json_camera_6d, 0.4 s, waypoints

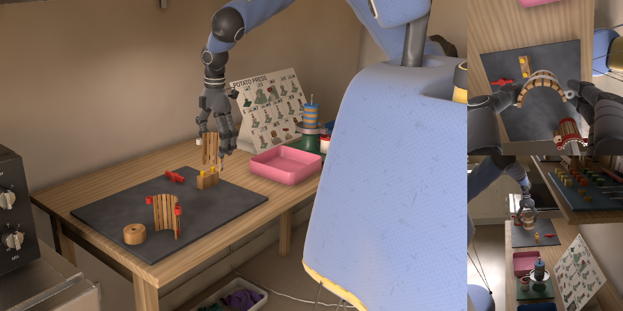R -56 -34 1326, -2 91 41, 60 34 -73, 81, tips 0 -52 177, 15 50 178, -15 53 178. Base. Camera 645, 0 -93 -37
{"arm": {"position": [-0.056, -0.034, 1.326], "rotation": [0.803, -0.229, 0.550, 0.596, 0.336, -0.730], "gripper": 0.081, "thumb": [0.000, -0.052, 0.177], "index": [0.015, 0.050, 0.178], "middle": [-0.015, 0.053, 0.178]}, "base": [0.000, 0.000, 0.000]}

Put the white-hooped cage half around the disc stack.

{"arm": {"position": [0.007, -0.088, 1.409], "rotation": [0.427, -0.385, 0.818, 0.902, 0.236, -0.360], "gripper": 0.067, "thumb": [0.000, -0.046, 0.176], "index": [0.015, 0.048, 0.178], "middle": [-0.015, 0.047, 0.178]}, "base": [0.000, 0.000, 0.000]}
